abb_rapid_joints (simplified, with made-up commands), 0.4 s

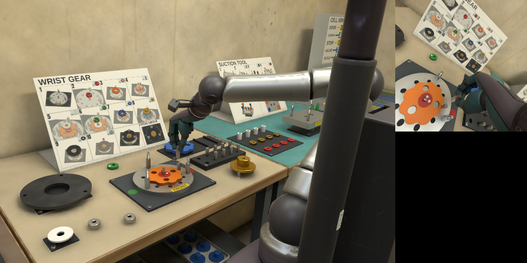R joints 89 38 114 116 -66 55 53, 475 -13 946, 6 -1 -100, 99 -10 6, 2, tips 15 39 124, 24 58 125, 6 54 125, -10 42 57, -22 42 51. Torso joints 499. Base. Camera -242 604 1338, 68 -65 -34, -68 -73 5
MoveAbsJ [88.7,37.8,113.7,116.2,-66.3,54.8,53.5], v10, fine, tool0;
g_MoveTo 2.4;
Set_thumb [14.6,38.5,124.3];
Set_index [24.3,58.0,125.3];
Set_middle [6.5,53.8,124.9];
Set_ring [-9.9,41.7,56.6];
Set_little [-21.7,41.8,50.9];
Set_torso [499.0];
Set_base [0.0,0.0,0.0];

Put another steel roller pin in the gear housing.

MoveAbsJ [71.1,30.9,105.6,112.9,-64.3,51.0,57.7], v300, fine, tool0;
g_MoveTo 0.0;
Set_thumb [17.7,49.1,120.3];
Set_index [22.3,51.0,123.3];
Set_middle [5.9,51.2,123.4];
Set_ring [-10.5,42.2,56.2];
Set_little [-21.4,41.8,50.7];
Set_base [-0.1,0.0,0.0];
